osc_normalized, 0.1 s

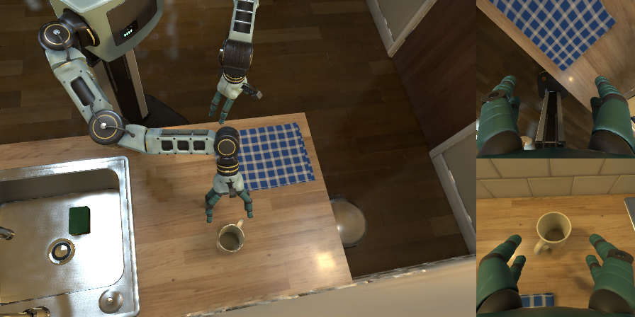R 693 -296 1049, 45 -49 -75, -73 -68 0, 100, tips 19 -58 131, 19 58 131, -19 58 131, -19 -58 131. L 503 -34 1124, 0 0 -100, 0 -100 0, 112, tips 19 66 131, 19 -66 131, -19 -66 131, -19 66 131. Camera 764 -554 2048, -13 38 -92, 82 56 11

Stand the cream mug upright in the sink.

[0.021, -0.023, -0.029, 0.000, 0.000, 0.000, -0.71, 0.000, 0.020, 0.007, 0.000, -0.027, 0.007, 0.000, -0.027, 0.007, 0.000, 0.027, 0.007, 0.000, 0.000, 0.000, 0.000, 0.000, 0.000, -1.00, 0.000, 0.000, 0.000, 0.000, 0.000, 0.000, 0.000, 0.000, 0.000, 0.000, 0.000, 0.000]
